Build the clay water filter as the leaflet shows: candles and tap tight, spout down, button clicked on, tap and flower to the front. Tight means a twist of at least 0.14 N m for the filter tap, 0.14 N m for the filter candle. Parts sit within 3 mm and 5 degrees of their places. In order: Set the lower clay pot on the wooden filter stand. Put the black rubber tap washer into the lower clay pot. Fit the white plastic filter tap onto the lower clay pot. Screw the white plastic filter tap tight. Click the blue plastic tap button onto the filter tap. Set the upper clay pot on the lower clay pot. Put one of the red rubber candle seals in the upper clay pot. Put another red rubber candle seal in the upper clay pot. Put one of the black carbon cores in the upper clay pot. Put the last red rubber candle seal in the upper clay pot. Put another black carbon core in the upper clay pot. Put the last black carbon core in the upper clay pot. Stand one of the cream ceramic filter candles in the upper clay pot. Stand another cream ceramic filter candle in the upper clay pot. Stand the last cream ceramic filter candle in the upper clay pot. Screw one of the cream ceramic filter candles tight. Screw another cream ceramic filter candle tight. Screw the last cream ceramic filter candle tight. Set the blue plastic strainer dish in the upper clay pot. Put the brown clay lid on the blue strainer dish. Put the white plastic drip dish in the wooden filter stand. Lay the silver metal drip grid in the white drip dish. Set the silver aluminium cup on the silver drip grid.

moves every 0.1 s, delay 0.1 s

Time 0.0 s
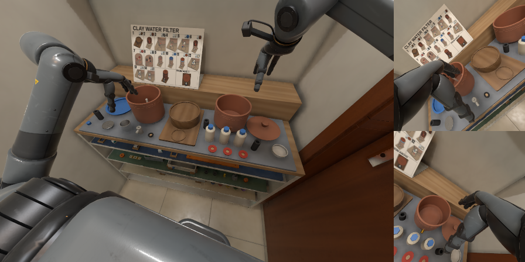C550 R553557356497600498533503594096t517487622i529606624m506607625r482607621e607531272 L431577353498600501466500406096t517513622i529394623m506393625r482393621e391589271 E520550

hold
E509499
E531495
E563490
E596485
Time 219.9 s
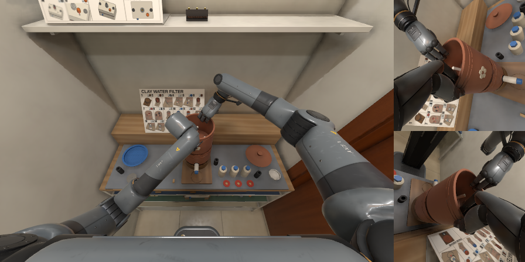C550 R516632381486594532433515427001t517538623i524556624m506556624r486562620e575568308 L488632346464593512440487421001t517460623i524443625m506443624r486458556e436619262 E500550

R501498497 L500499496
R501499498 L500500497
R501500498500500500500 L499501497
R501500498 L499501497
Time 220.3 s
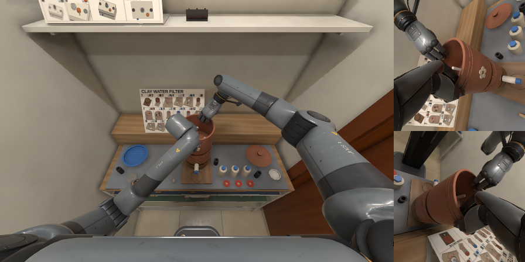C550 R516633381486594532433515427001t517538623i524556624m506556624r486562620e575569308 L488633346464593512440487421001t517460623i524443625m506443624r486458556e436619261 E500550

R501500498 L499501497
R501500498 L500500497
R501500498 L500500497
hold
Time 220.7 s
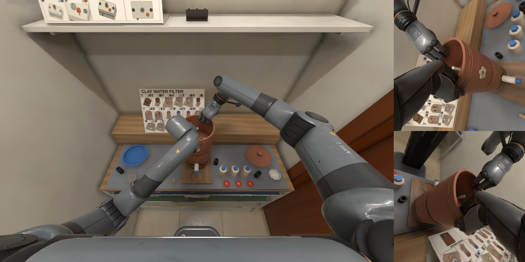C550 R516634381486594532433515427001t517538623i524556624m506556624r486562620e575570307 L488634346464593512440487421001t517461623i524443625m506443624r486458556e436619261 E500550

R501498498 L499499497
hold
hold
hold
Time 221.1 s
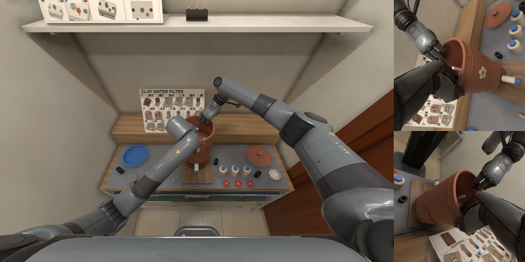C550 R516635381486594532433515427001t517539623i524556624m506556624r486562620e575570307 L488635346464593512440487421001t517460623i524443625m506443624r486458556e435620260 E500550

R500497499
L499498498
R500498499 L499499498
hold
R500498498 L499499497
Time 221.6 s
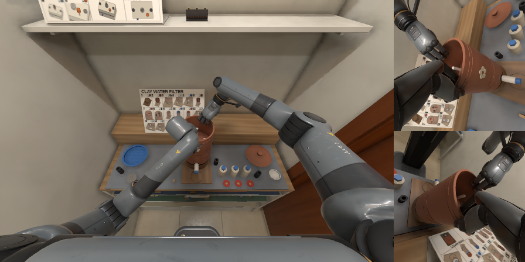C550 R516635381486594532433515427001t517538623i524556624m506557624r486562620e574570308 L488635346464593512440487421001t517460623i524443625m506443624r486458556e435620260 E500550

R501499498 L499499497
R501499498 L499499497
L499499497
R501499498 L499499497
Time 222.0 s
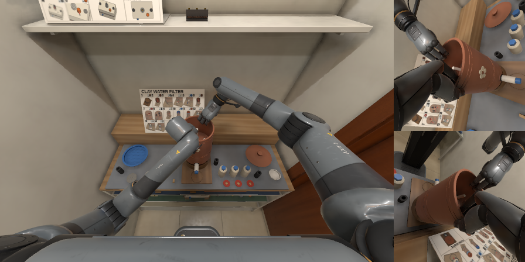C550 R516636381486594532433515427001t517539623i524556624m506557624r486562620e574570308 L488636346464593512440487421001t517460623i524443625m506443624r486458556e435620260 E500550

L500499498
R501500498
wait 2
R501499499
R501501499t503520492i499489496m500493497r500499500 L499500498t503478491i499513495m500508497
Rt501507498i500496499m500497499 Lt501492498i500505499m500503499
